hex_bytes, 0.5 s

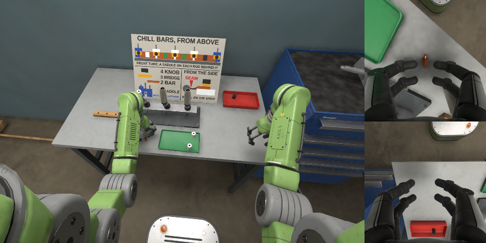R 324 621 342, 0 100 0, -100 0 8, 40, tips 18 -28 147, 18 28 147, -18 28 146, -18 -28 146. L -195 732 423, 0 100 0, -87 0 -49, 28, tips 18 22 131, 18 -22 131, -18 -22 131, -18 22 131. Base. Head 5 55. Camera 1505, 0 82 57, 100 0 0

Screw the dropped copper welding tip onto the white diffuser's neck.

800800800800800800AE78008008008008008008008008008008008008067FE87B800800800C78800800800800800800800800800800800800800800800800800
